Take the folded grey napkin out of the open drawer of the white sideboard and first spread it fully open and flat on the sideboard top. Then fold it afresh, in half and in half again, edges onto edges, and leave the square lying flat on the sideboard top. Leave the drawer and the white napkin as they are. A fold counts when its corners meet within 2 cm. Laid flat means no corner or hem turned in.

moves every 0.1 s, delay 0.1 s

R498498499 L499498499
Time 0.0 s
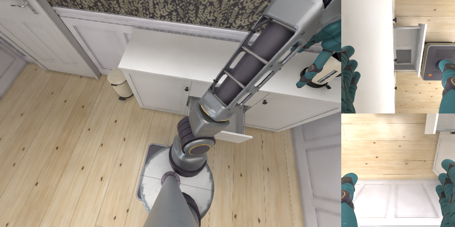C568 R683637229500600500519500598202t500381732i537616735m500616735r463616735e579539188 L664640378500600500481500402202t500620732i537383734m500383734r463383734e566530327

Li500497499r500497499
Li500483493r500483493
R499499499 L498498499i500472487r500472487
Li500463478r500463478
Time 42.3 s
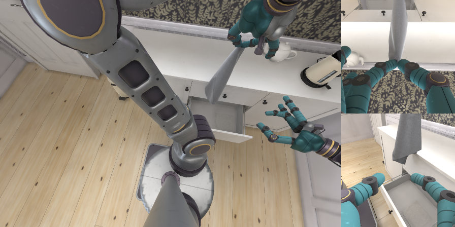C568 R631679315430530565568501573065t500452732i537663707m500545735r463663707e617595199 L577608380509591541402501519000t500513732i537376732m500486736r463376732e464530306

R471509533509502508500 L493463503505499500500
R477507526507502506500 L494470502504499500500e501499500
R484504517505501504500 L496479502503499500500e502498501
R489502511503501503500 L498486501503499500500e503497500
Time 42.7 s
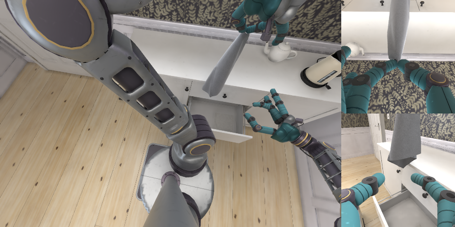C568 R619683330428513568568500573065t500452732i537663707m500545735r463663707e620608204 L574592381510588547402501519000t500513732i537376732m500486736r463376732e461531304

L498493500e504497500
Le504498501
R499498499
hold
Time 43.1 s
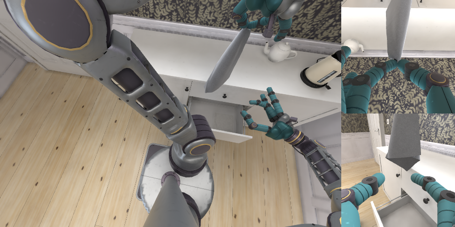C568 R617685333428509568569500573065t500452732i537663707m500545735r463663707e620611205 L574589382510587549402501518000t500513732i537376732m500486736r463376732e461531304

hold
hold
R498497499
R498496498
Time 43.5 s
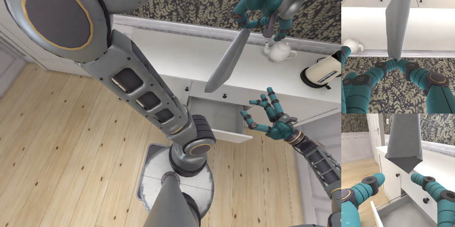C568 R616685333428509569569500572065t500452732i537663707m500545735r463663707e620611204 L574589382509587549402500518000t500513732i537376732m500486736r463376732e461531304

hold
hold
L498498499
hold
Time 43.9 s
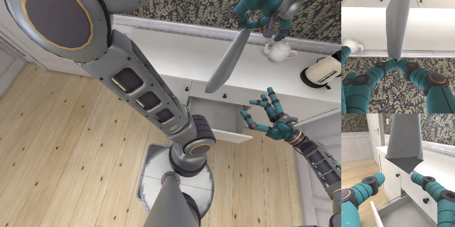C568 R616684333428509569569500572065t500452732i537663707m500545735r463663707e620610204 L574589382509587549402500518000t500513732i537376732m500486736r463376732e461531304

hold
hold
hold
hold
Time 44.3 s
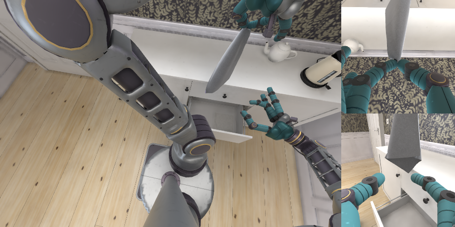C568 R616684333428509569569500572065t500452732i537663707m500545735r463663707e620610204 L574589382509587549402500518000t500513732i537376732m500486736r463376732e461531304

hold
hold
hold
hold
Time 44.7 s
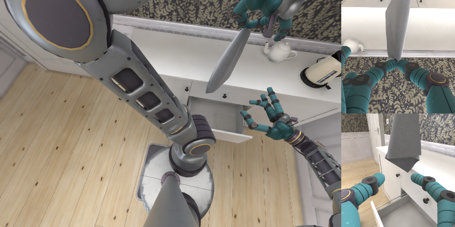C568 R616684333428509569569500572065t500452732i537663707m500545735r463663707e620610204 L574589382509587549402500518000t500513732i537376732m500486736r463376732e461531304

hold
hold
hold
hold
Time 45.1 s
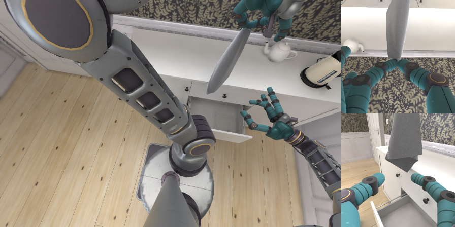C568 R616684333428509569569500572065t500452732i537663707m500545735r463663707e620610204 L574589382509587549402500518000t500513732i537376732m500486736r463376732e461531304

hold
hold
hold
hold
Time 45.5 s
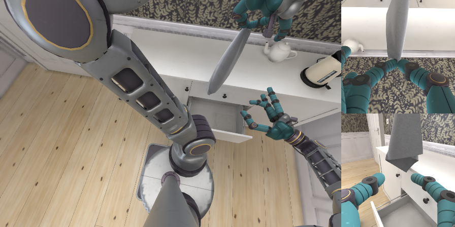C568 R616684333428509569569500572065t500452732i537663707m500545735r463663707e620610204 L574589382509587549402500518000t500513732i537376732m500486736r463376732e461531304

hold
hold
hold
hold
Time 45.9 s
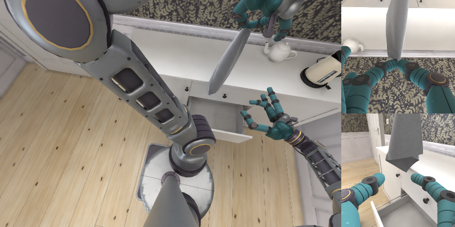C568 R616684333428509569569500572065t500452732i537663707m500545735r463663707e620610204 L574589382509587549402500518000t500513732i537376732m500486736r463376732e461531304

hold
hold
hold
hold
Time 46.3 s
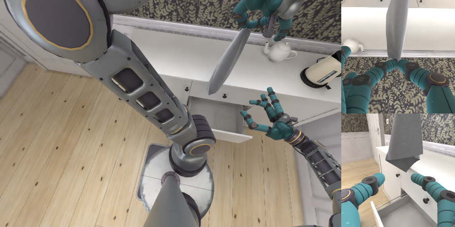C568 R616684333428509569569500572065t500452732i537663707m500545735r463663707e620610204 L574589382509587549402500518000t500513732i537376732m500486736r463376732e461531304

hold
hold
hold
hold
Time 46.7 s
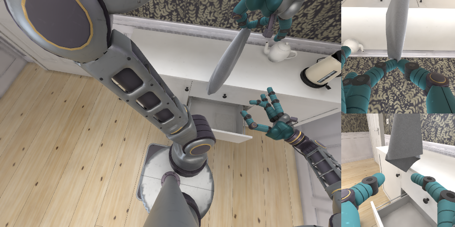C568 R616684333428509569569500572065t500452732i537663707m500545735r463663707e620610204 L574589382509587549402500518000t500513732i537376732m500486736r463376732e461531304

hold
hold
hold
hold
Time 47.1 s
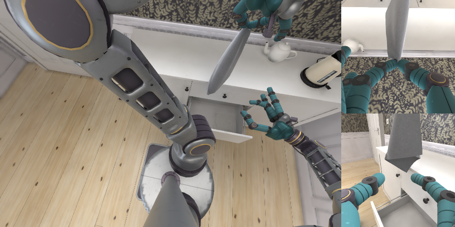C568 R616684333428509569569500572065t500452732i537663707m500545735r463663707e620610204 L574589382509587549402500518000t500513732i537376732m500486736r463376732e461531304

hold
hold
hold
hold
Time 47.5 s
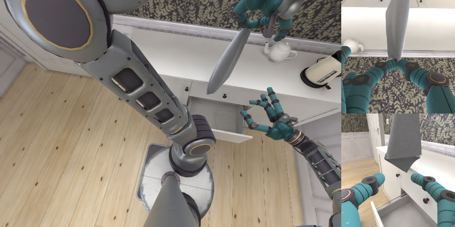C568 R616684333428509569569500572065t500452732i537663707m500545735r463663707e620610204 L574589382509587549402500518000t500513732i537376732m500486736r463376732e461531304

hold
hold
hold
hold
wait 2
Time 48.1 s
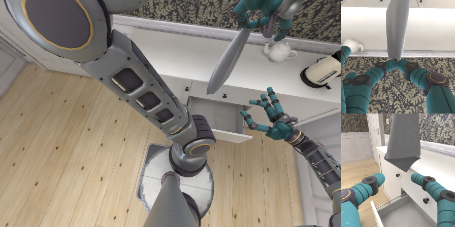C568 R616684333428509569569500572065t500452732i537663707m500545735r463663707e620610204 L574589382509587549402500518000t500513732i537376732m500486736r463376732e461531304

hold
hold
hold
hold
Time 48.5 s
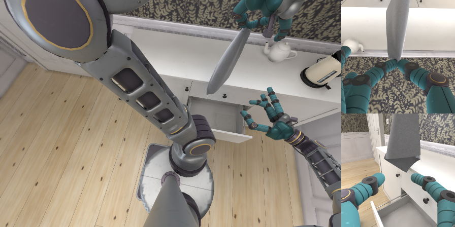C568 R616684333428509569569500572065t500452732i537663707m500545735r463663707e620610204 L574589382509587549402500518000t500513732i537376732m500486736r463376732e461531304

hold
hold
hold
hold
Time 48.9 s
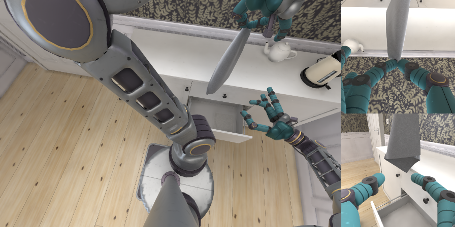C568 R616684333428509569569500572065t500452732i537663707m500545735r463663707e620610204 L574589382509587549402500518000t500513732i537376732m500486736r463376732e461531304

hold
hold
hold
hold
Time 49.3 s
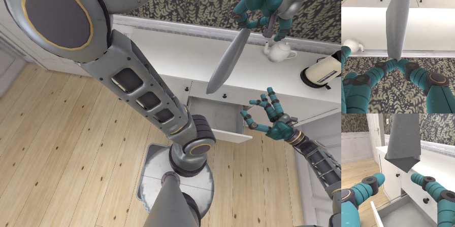C568 R616684333428509569569500572065t500452732i537663707m500545735r463663707e620610204 L574589382509587549402500518000t500513732i537376732m500486736r463376732e461531304

hold
hold
hold
hold
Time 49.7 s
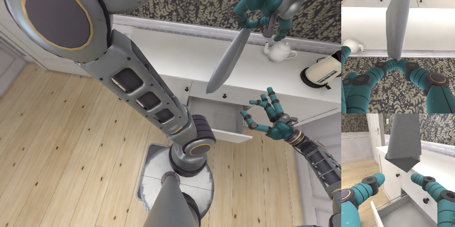C568 R616684333428509569569500572065t500452732i537663707m500545735r463663707e620610204 L574589382509587549402500518000t500513732i537376732m500486736r463376732e461531304

hold
hold
hold
hold
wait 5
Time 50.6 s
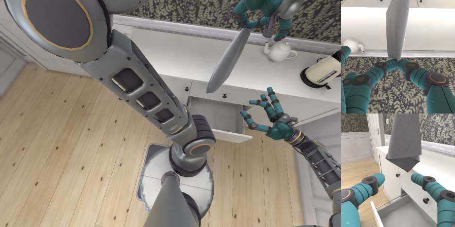C568 R616684333428509569569500572065t500452732i537663707m500545735r463663707e620610204 L574589382509587549402500518000t500513732i537376732m500486736r463376732e461531304

hold
hold
hold
hold
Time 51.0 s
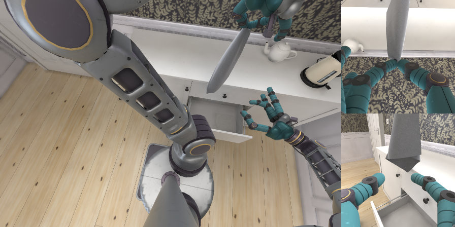C568 R616684333428509569569500572065t500452732i537663707m500545735r463663707e620610204 L574589382509587549402500518000t500513732i537376732m500486736r463376732e461531304

hold
hold
hold
hold
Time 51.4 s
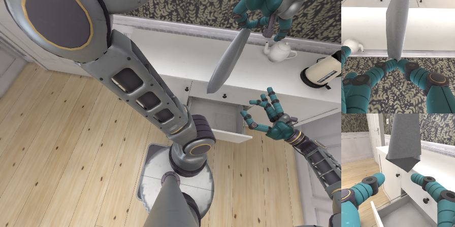C568 R616684333428509569569500572065t500452732i537663707m500545735r463663707e620610204 L574589382509587549402500518000t500513732i537376732m500486736r463376732e461531304

hold
hold
hold
hold
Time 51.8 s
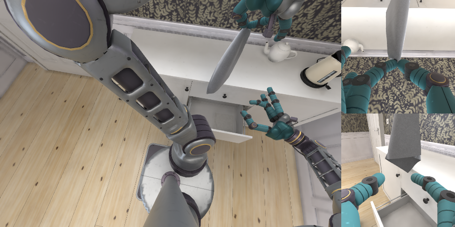C568 R616684333428509569569500572065t500452732i537663707m500545735r463663707e620610204 L574589382509587549402500518000t500513732i537376732m500486736r463376732e461531304

hold
hold
hold
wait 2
R497499500501500500500 L498498499500504500500
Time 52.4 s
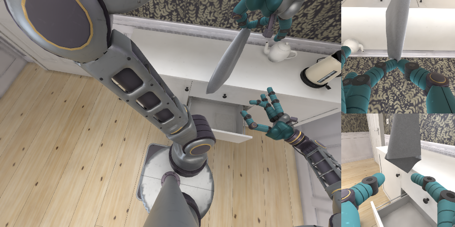C568 R616684333428509569569500572065t500452732i537663707m500545735r463663707e620610204 L574589382509587549402500518000t500513732i537376732m500486736r463376732e461531304

R496499501501500501500 L498498499500508500500
R494499502501500501500 L497498500500513500500
R494499502502500501500 L496498500501516500500
R493499502502500502500 L495498500501517500500
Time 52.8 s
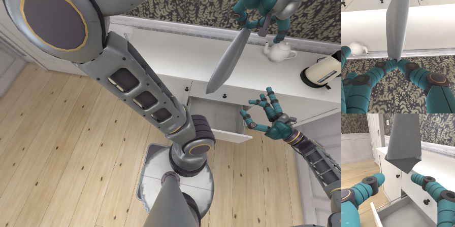C568 R615684333428508569569500573065t500452732i537663707m500545735r463663707e620611204 L574589382515587547404500529000t500513732i537376732m500486736r463376732e457534306

R493499502 L497498500500517499500
R493500503501500502500 L497497500500517499500
R494500503502500502500 L497498500500517500500
R493500502 L497498500500517500500
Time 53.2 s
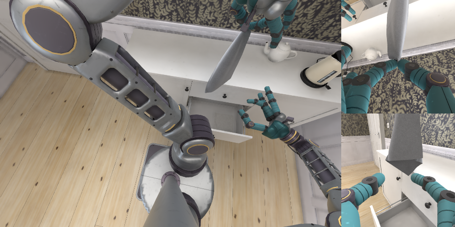C568 R613685335427504569569500573065t500452732i537663707m500545735r463663707e621614205 L574589383527586542416500554000t500513732i537376732m500486736r463376732e448543312

R494499502502501501500 L498498500500517500500
R493499503502501502500 L497498500500517499500
R493499502502500502500 L496498501500516499500
R493499502 L497498501500516500500
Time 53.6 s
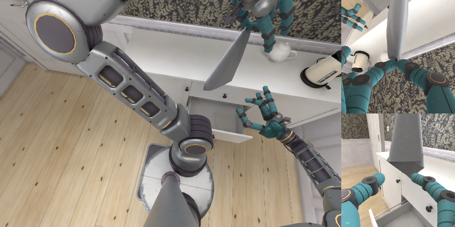C568 R610685336428501569569500572065t500452732i537663707m500545735r463663707e621616204 L574589383537586534433500574000t500513732i537376732m500486736r463376732e442553321

R493499502501500502500 L497498501500517500500
R493500503502500502500 L498498501500517500500
R493500503502500502500 L497498501500517500500
R494499503 L498499500500517500500e503521529
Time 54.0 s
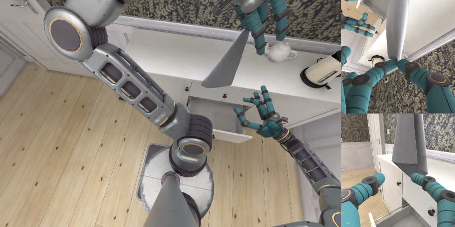C568 R608686338428497569569500572065t500452732i537663707m500545735r463663707e621619205 L573589383545586522455500589000t500513732i537376732m500486736r463376732e439562332

R493499502502500501500 L498499501501516500500
R493499502502500502500 L498499501501516500500
R493499502502500502500 L498497500500517500500
R493499502 L498498500500517501500
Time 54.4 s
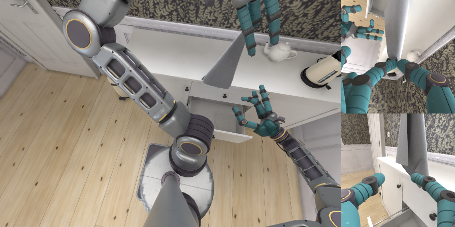C568 R605686339428494569569500572065t500452732i537663707m500545735r463663707e622621205 L573589383550586510480500598000t500513732i537376732m500486736r463376732e440571343

R493500503501500501500 L499499502500517501500
R493499503502500502500 L499498501500517500500
R493500502502500502500e500509507 L499498501500516500500
R494499501 L499498500500513500500
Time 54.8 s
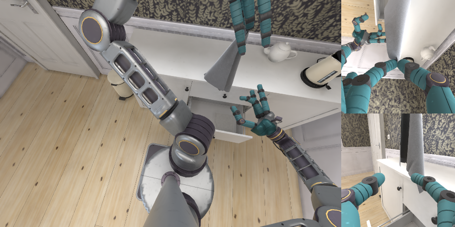C568 R603686341428491569569500572065t500452732i537663707m500545735r463663707e622624205 L573589384550586496507500600000t500513732i537376732m500486736r463376732e444578354

R495498501501500501500 L499498500500511500500
R496499500 L498499499501507500500
R497499500 L498499499501504500500
L498498498
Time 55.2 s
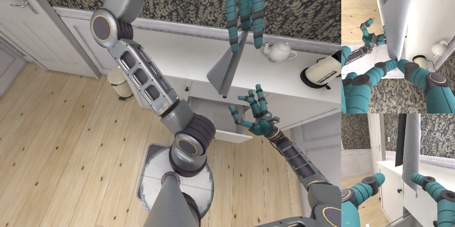C569 R601687341428488569569500572065t500452732i537663707m500545735r463663707e622625206 L573590384549586488524500597000t500513732i537376732m500486736r463376732e448581360

L499498499500501501500
hold
L499498499
hold
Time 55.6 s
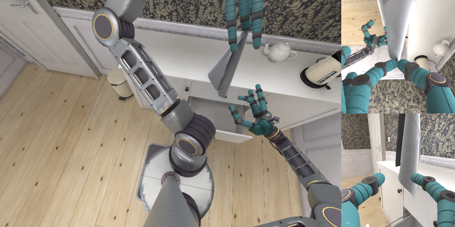C568 R601687341428488569569500572065t500452732i537663707m500545735r463663707e622625206 L573590384548587487527500596000t500513732i537376732m500486736r463376732e449581361

hold
L497498499
L497498499
hold
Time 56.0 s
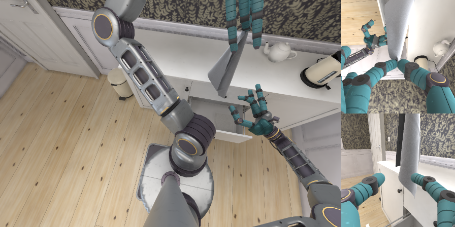C568 R601687341428488569569500572065t500452732i537663707m500545735r463663707e622625206 L573590384548587487526500596000t500513732i537376732m500486736r463376732e449581361

L498497498
hold
hold
hold
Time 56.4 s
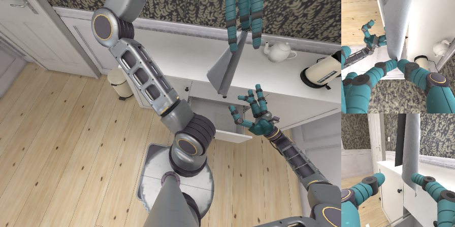C569 R601687341428488569569500572065t500452732i537663707m500545735r463663707e622625206 L573589383548587487526500596000t500513732i537376732m500486736r463376732e449581361

hold
hold
hold
hold
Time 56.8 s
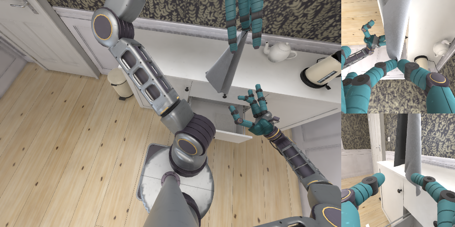C569 R601687341428488569569500572065t500452732i537663707m500545735r463663707e622625206 L573589383548587487526500596000t500513732i537376732m500486736r463376732e449581361

hold
hold
hold
hold
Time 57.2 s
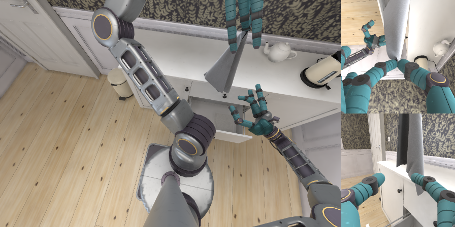C569 R601687341428488569569500572065t500452732i537663707m500545735r463663707e622625206 L573589383548587487526500596000t500513732i537376732m500486736r463376732e449581361

hold
hold
hold
hold
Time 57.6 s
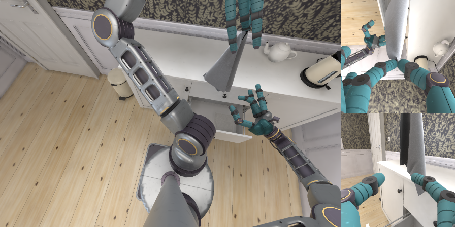C569 R601687341428488569569500572065t500452732i537663707m500545735r463663707e622625206 L573589383548587487526500596000t500513732i537376732m500486736r463376732e449581361

hold
R495498503501500501500t500505500m500494500
R491497508502500502500t500511500m500489500
R486496513503500503500t500512500m500488500
R484495515504500504500t500503500m500496499
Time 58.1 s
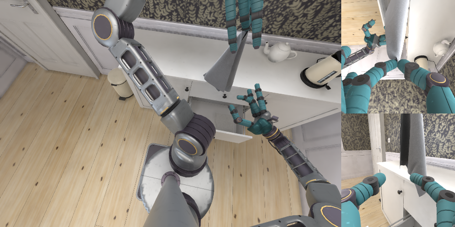C568 R599686343428486568569500572056t500456732i537663707m500540735r463663707e621627208 L573589383548587487526500596000t500513732i537376732m500486736r463376732e449581361

R482495516505500505500t500509498i500497502m500486496r500497502
R482495516504501504500t500503500i500501499m500498500r500501499
R481495517503501503500t500506498i500499500m500492498r500499500
R482495516t500500501i500506495m500504502r500506495
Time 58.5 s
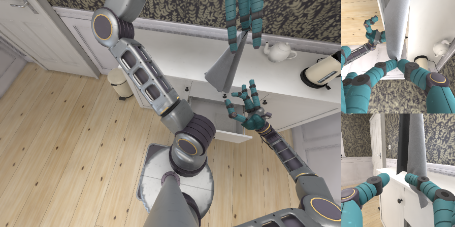C569 R592685350429478567569500573034t500465731i537659712m500528733r463659712e620633212 L573589383548587487526500596000t500513732i537376732m500486736r463376732e449581361

R482495516i500506494r500506494
R482494516i500504496r500504496
R484495513i500506495r500506495
R487497510
